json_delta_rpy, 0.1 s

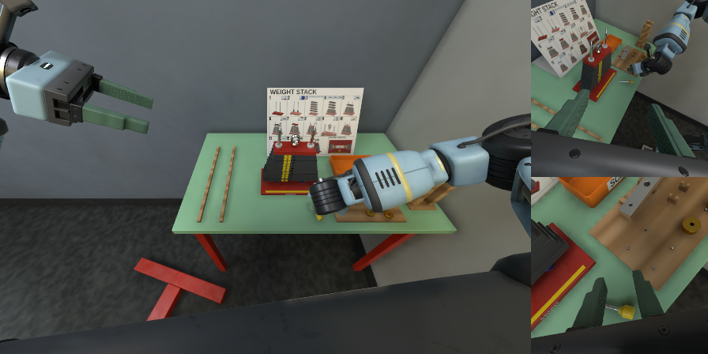R 483 -268 85, 45 -43 -78, -69 -72 0, 34. L 482 167 432, 17 -83 -54, -98 -20 -1, 74. Base. Head -7 49. Camera 174 -9 587, 66 -8 -75, -12 -99 0

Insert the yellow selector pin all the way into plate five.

{"right": {"position": {"x": -2.7, "y": 0.3, "z": 0.9}, "rotation": {"roll": -0.9, "pitch": -1.1, "yaw": 6.8}}}
